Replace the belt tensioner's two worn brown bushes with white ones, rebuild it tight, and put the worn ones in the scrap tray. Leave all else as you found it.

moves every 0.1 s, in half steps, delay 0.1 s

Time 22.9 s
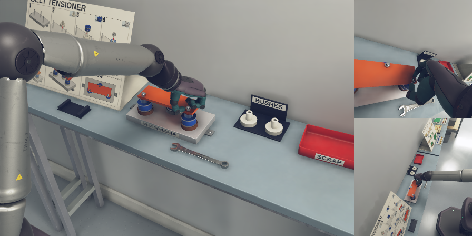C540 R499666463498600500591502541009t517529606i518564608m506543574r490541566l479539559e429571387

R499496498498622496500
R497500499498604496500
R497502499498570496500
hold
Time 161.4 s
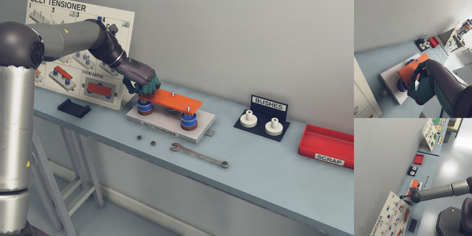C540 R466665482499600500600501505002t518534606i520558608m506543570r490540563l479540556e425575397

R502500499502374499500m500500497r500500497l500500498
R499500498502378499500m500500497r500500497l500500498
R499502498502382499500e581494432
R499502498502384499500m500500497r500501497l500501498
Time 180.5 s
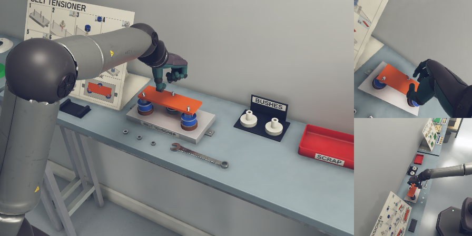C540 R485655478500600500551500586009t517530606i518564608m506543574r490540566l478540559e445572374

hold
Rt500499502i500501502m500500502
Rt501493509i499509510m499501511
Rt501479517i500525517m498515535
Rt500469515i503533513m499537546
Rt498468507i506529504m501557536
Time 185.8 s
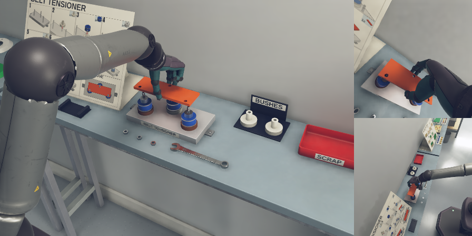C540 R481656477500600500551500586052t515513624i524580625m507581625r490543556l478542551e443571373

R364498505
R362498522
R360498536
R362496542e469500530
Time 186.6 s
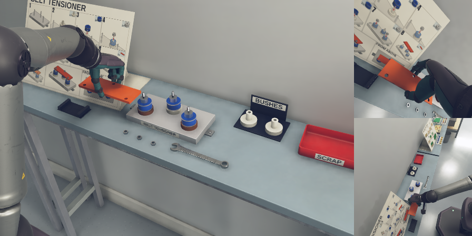C540 R436656485500600500551500586052t515513624i524580625m507581625r490543556l478542551e426568379

R362502544
R369512543501502502500
R393546532
R425580522
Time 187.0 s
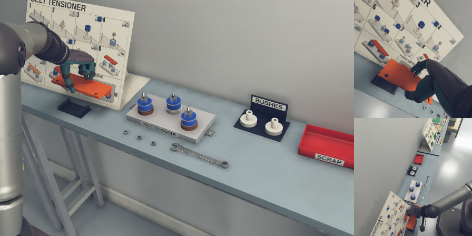C540 R415657492500600500552500586052t515513624i524580625m507581625r490543556l478542551e422570389

R458598511e490530562
R481596503e494528553
R493572499e498522539
R498550496
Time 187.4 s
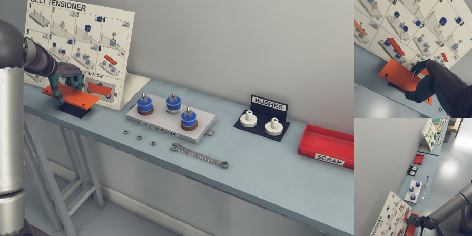C540 R407670494500600500552501585052t515513624i524580625m507581625r490543556l478542551e420574396

R500532496
R501522497
hold
hold
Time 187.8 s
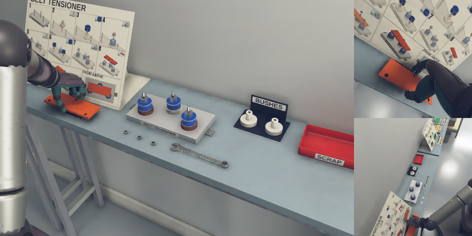C540 R407678494499600500552500585052t515513624i524580625m507581625r490543556l478542551e420576400

R501500497t504533492
hold
hold
hold
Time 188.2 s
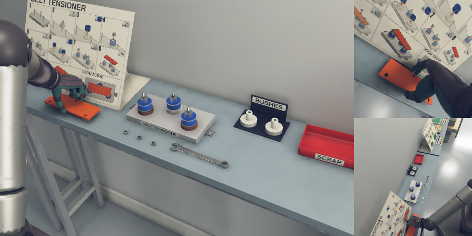C540 R407679494499600500552500585052t516513624i524580625m507580625r490543556l478542551e420576400

hold
R503496496
hold
hold
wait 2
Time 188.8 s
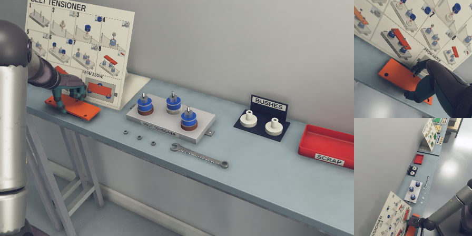C540 R407679494499600500552501585052t516513624i524580625m507580625r490543556l478542551e420576400

Rt501517498i499492500m500492499
R501496497t499500500i500499500m500499500
R501494497t500498500i500502500m500502500
R501492497t500496500i500504500m500504500
R501488497t500491500i500510500m500509500r500499502l500499501
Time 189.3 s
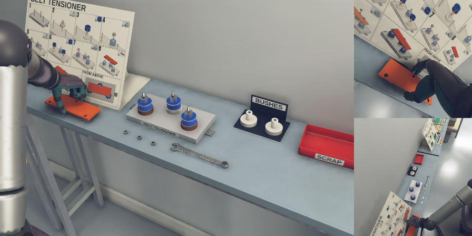C540 R407678494499600500552500585057t516510625i524582625m507582625r490543556l478542551e420576400

R501484497i500507500m500507500r500497503l501498505
R501472497t499496500i500503500m500503500r500498506l500499504
R501458497t499501500r500499504l501498504
R501430497l500499504
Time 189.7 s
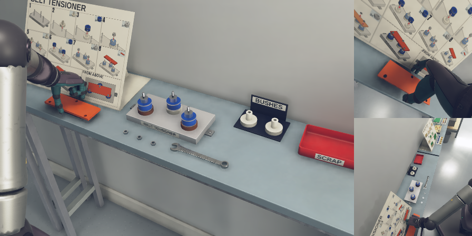C540 R407675494500600500552500585071t515503625i524589626m507589625r490540561l478540555e420575398

R509408495r500500502l501499504
R542396485r500500502
R579404469r500500502
R623432455r500500502l500500501
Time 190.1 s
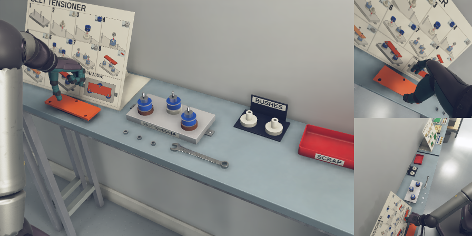C540 R410662493500600500552500585069t515505625i524589626m507589625r490540563l479539559e421572393

R650464445500498500500r500500502
R666486441r500500502e537484433
R672494440e539490441
R675498436e540494447
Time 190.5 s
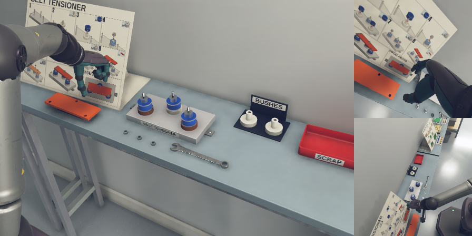C540 R434656486499600500551501586069t515505625i524589626m507589625r490540566l478539560e425568380

R675498436e544498454
R675498436
R675498436
R675500436
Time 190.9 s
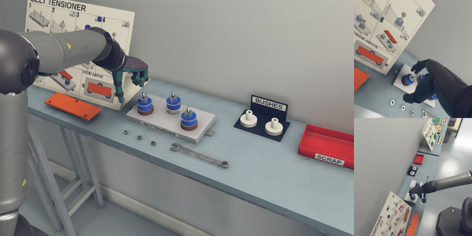C540 R462656476499600500551501586069t515505625i524589626m507589625r490540566l479539560e432567373

R673502437
R661516441
R640534448e582532479
R598556463
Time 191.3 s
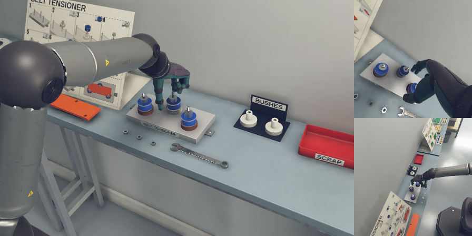C540 R491658466499600500551500586069t515505625i524589626m507589625r490540566l479539560e446571367

R556570477
R522574490
R506570494
R501560497
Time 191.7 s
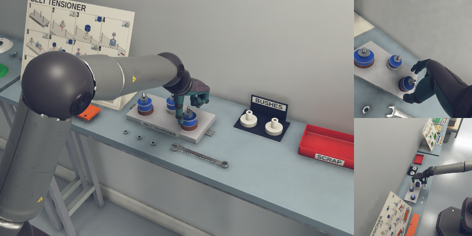C540 R499668464499600500551501586069t515505625i524589626m507589625r490540566l479539560e452574367

R499546498
R499528498
hold
hold
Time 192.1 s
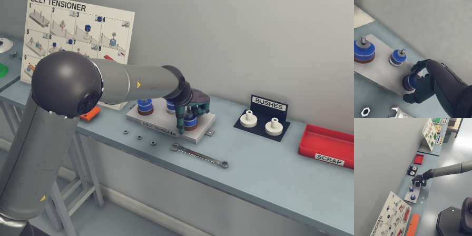C540 R499675464499600500551500586069t515505625i524589626m507589625r490540566l479539560e455576371

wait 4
R497498499
hold
hold
hold
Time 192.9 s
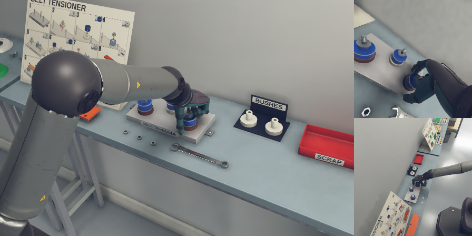C540 R498675464499600500551500586069t515505625i524589626m507589625r490540566l479539560e454576371

Rt500504500i499496500m499495500
hold
Ri500496500m500495500
Rt500504500i500496500m500495500
Ri500496500m500495500
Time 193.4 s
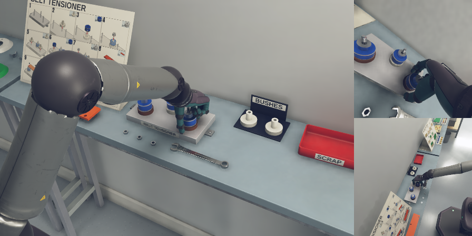C540 R498675464499600500551500586061t515508625i524585626m506583625r490540566l479539560e454576371

Rt500504500i500496500m500495500
Rt500504500i500495500m500495500
Rt500504500i500495500m500495500
Rt500504500i500495500m500495500
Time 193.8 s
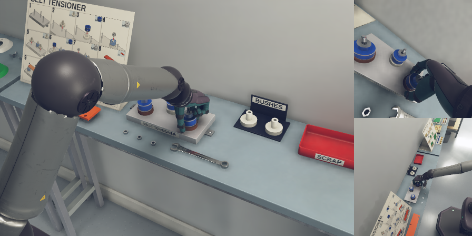C540 R498675464499600500551500586050t515513625i524579626m506577625r490540566l479539560e454576371

Rt500504500i500494500m500495500
Rt500504500i500494500m500494500
Rt500499500i500494500m500500499
Rt500501499i500499499m500498499
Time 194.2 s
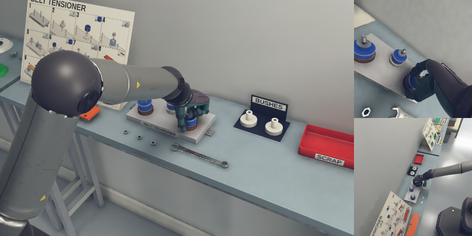C540 R498675464500600500551500586043t515515625i524572626m506573626r490540566l479539560e454576371

Rt501514498i499494499m500493498r500500499l500500499
Rt502526494i499489497m500487496r500500497l501500497
Rt503533491i498484496m499484494
Rt502528493i499486496m499486495r500500497l501501497
R499492498t501521496i499489498m500488497r500500497l501501497
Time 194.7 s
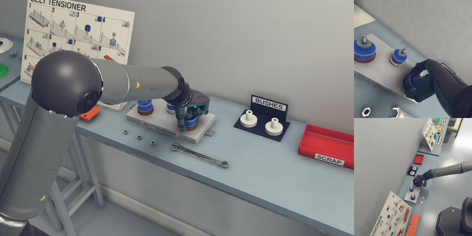C540 R498676464499600500551500586038t516518624i524571625m505572625r490540563l479539557e454576371

R499486498
R499478498i498490498r500500497l500500498
R499470498l500500498
R499458498r500501497l500500498
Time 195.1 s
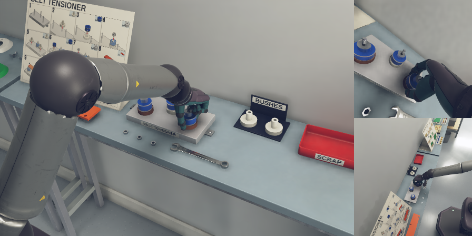C540 R498674464500600500551500586039t515518624i524571625m506572626r490540560l479540554e454576370

R499446498t502523495i499489498m499488496l500501498
R501434497t502526494i498487497m499486495
R501428497t502528492i498486496m500484494r499501499
R501428497t502530492i498485496l500501499
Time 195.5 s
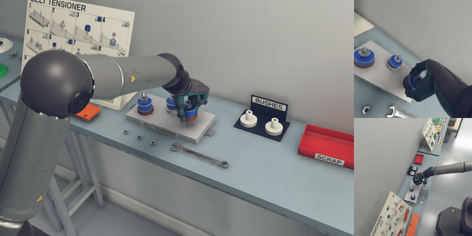C540 R498665464499600500551500586038t516519624i524571626m506572626r490541557l479541552e452574368

R501436497t501530491
R499456498r500501499
hold
hold
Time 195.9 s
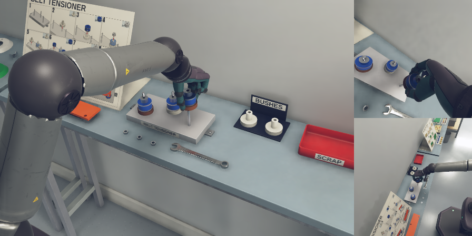C540 R498656464500600500552500586037t515519624i524570625m507572625r490542556l478542551e449572365

R499496498
hold
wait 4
R513498491
R530498480
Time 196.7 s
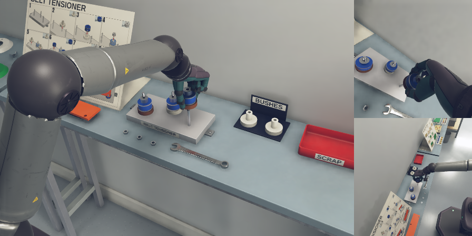C540 R499656464499600500551500586037t515519624i524570625m507572625r490542556l478542551e449572365

R551498468
R568500457
R582504449e546524467
R591512445
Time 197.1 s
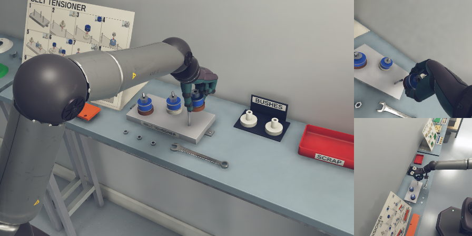C540 R505656460499600500551500586037t515519624i524570625m507572625r490542556l478542551e452573363

R580540450
R561568461
R535588477
R516592487
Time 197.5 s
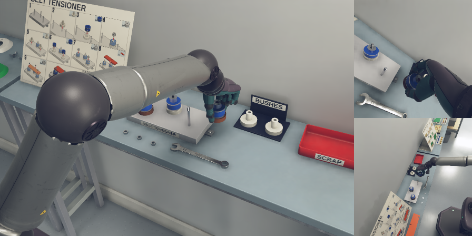C540 R518661452499600500551500586037t515519624i524570625m507572625r490542556l478542551e460578358

R503582494
R499566498
R497550499
R497536499
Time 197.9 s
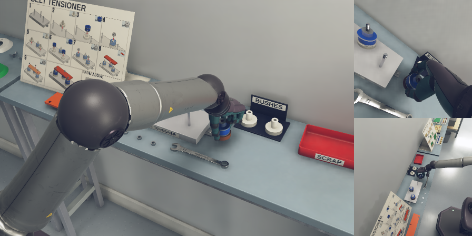C540 R520676451499600500551500586037t515519624i524570625m507572625r490542556l478542551e466583361

R499526498
R499518498
R497510499
R497504499
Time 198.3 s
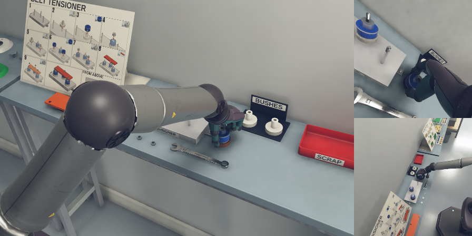C540 R520680451499600500551500586037t515519624i524570625m507572625r490542556l478542551e467584362

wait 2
Rt501515497i499493498m500492497
R499498498t501500500i500500501m500499500
Rt500498500i500502500m500502500
R499494498t500496500i500504500m500504500
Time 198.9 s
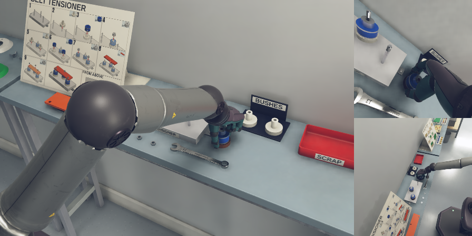C540 R520681451499600500551500586041t515517624i524572626m506573626r490542556l478542551e467584362

R499490498t500492500i500511500m500510500r500499502l500499501
R499482498t500489500i499515500m500513500r500497503l501497503
R499472498t500494500i499510500m500509500r500499506l500498505
R497462499m500503500r500499504
